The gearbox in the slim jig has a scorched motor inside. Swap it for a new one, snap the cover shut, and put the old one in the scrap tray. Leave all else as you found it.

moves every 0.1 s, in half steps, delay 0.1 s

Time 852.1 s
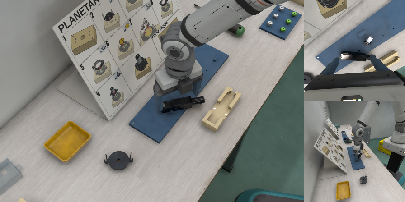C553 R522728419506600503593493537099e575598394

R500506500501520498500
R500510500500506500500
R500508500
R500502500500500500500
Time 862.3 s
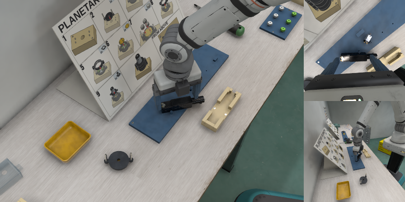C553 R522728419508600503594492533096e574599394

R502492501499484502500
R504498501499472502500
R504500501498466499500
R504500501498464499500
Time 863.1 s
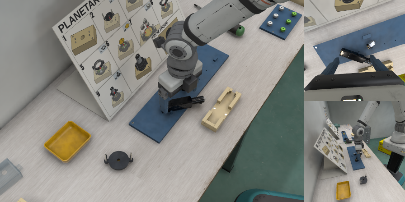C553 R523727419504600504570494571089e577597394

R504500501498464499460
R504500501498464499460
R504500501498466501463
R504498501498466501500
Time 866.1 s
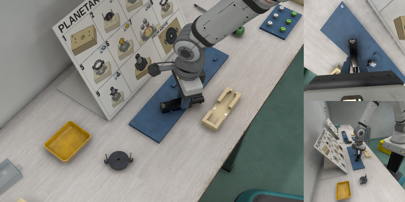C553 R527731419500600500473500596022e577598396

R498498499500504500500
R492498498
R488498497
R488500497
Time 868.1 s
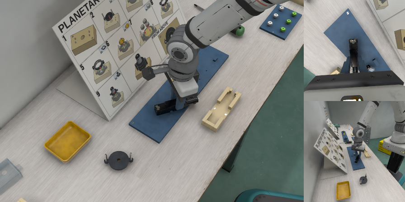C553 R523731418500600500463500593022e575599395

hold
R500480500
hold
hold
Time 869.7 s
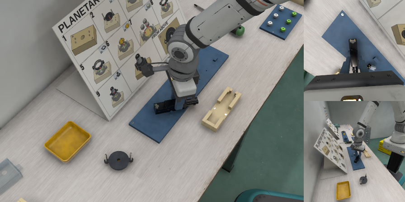C553 R522731418500600501474499597032e575599395

hold
hold
R502506499
R501510498
R500512500
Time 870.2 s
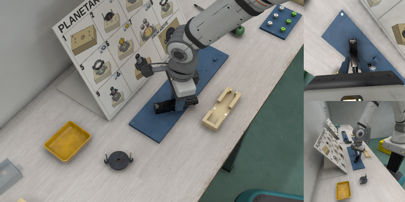C553 R523732418500600501474499597030e574600396

R499512502
R500508500
hold
hold
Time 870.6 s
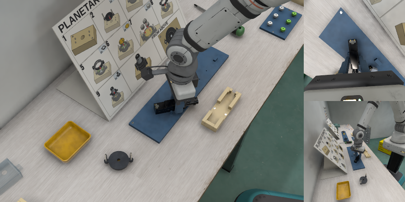C553 R522734418500600501474499597030e573601396

R500498500500500500470
hold
R500500500
hold
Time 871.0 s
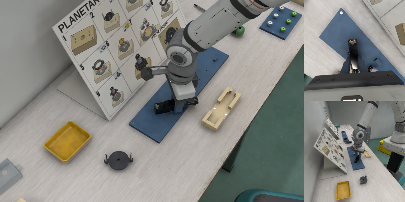C553 R522734418500600501474499597023e573601396

hold
hold
hold
hold
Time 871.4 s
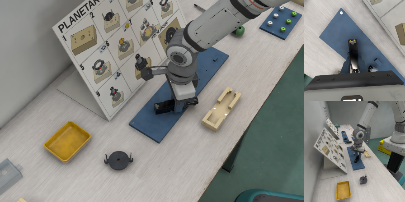C553 R522734418500600501474499597022e573601396

hold
R502500501500500500515
R502500501500500500508
hold
hold
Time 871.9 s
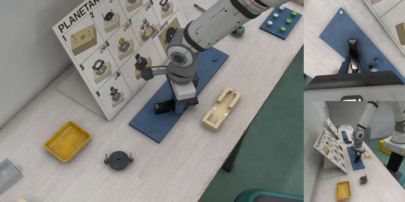C553 R523734418500600501474499597030e573601396

R500492500
R500480500
R500472500
R500470500
R501476502500508500497
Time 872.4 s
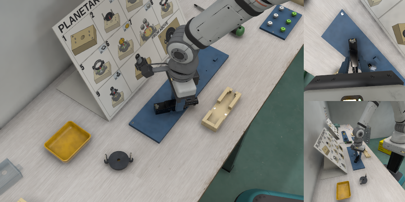C553 R523730418500600501474499597030e576598395

R502486509500524500507
R504494514500536500500
R504496514500538500500
R505496512500538500500
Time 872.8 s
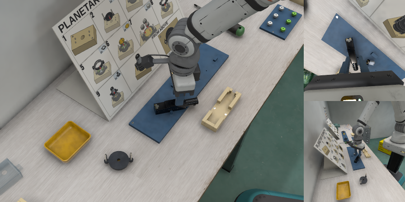C553 R523727420500600501494499600027e578597395

R505496512500538500500
R505496512500538500500
R505496512500538500500
R505498512500538500500
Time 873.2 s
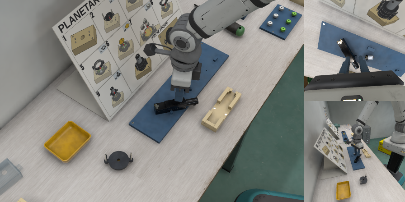C553 R524726423500600501523499597027e579597397

R504498514500538500500
R505498512500538500500
R507498512500538500500
R507498512500538500500
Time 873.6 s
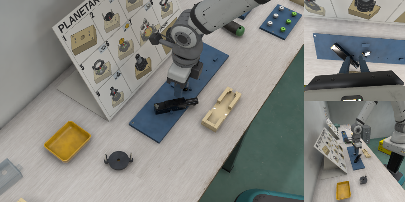C553 R525726426500600501547499588027e579597398

R504500514500538500500
R505500512500538500500
R505502512500538500500
R505502512502538501500
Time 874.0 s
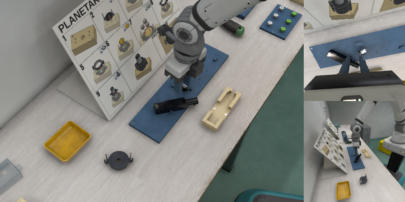C553 R526726429500600500573499568027e580597399

R504502514502538501500
R504500514500538500500
R504502514500538500500
R505502512500538500500
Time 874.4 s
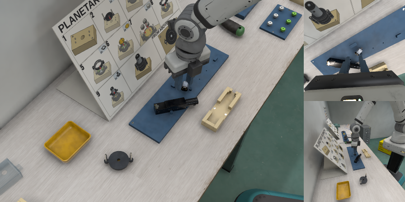C553 R527726432501600501590499544027e580597401

R505502512500538500500
R505502512500538500500
R505504512500538500500
R505506512500538500500
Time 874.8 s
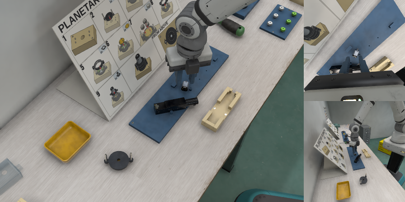C553 R528727435501600500599499516027e580598402

R504506514500538500500
R504504514500538500500
R505504512500538500500
R506504508500530500500
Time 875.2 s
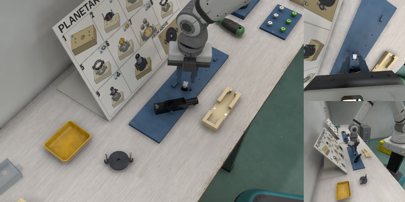C553 R529728438501600500599499487027e580599404

R503502505
hold
hold
hold
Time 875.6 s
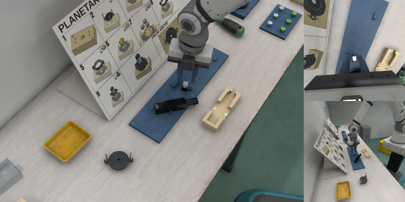C553 R530729439501600500597499477027e580599405

R500508500
R500516500
R500520500
R500518500
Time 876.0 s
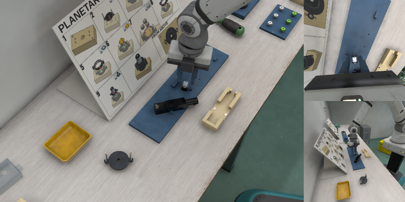C553 R529732439501600500597499478027e579601406

R502514501
R502510501
R500504500
hold
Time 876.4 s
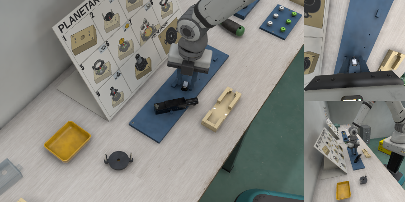C553 R530734439501600500597499478027e578602407

R500500500500500500497
hold
hold
R500500500500500500497
hold
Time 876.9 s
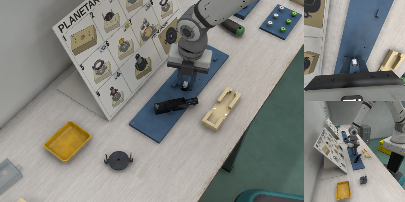C553 R530734439501600500597499478024e578602407

R500500500500500500497
hold
R500500500500500500497
hold
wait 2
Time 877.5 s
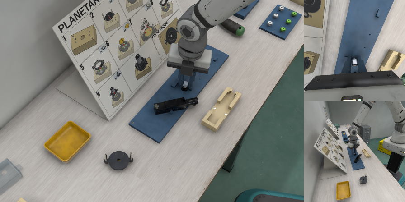C553 R530734439501600500597499478018e578602407

hold
R502494501
R504486501
R510482503
R515482506
R519486507
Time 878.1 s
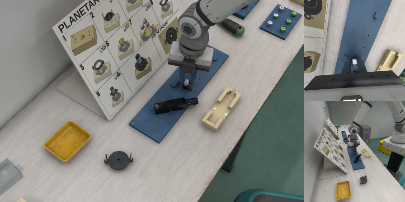C553 R531731439501600500597499478018e580600406

R522490511
R526498512
R526506512
R522510511
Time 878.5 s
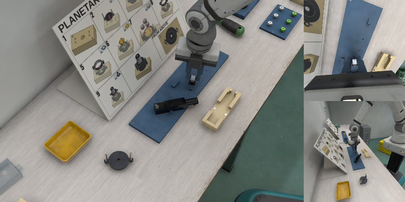C553 R535730441501600500597499478018e583598407

R517514507
R512516503
R506516502
hold
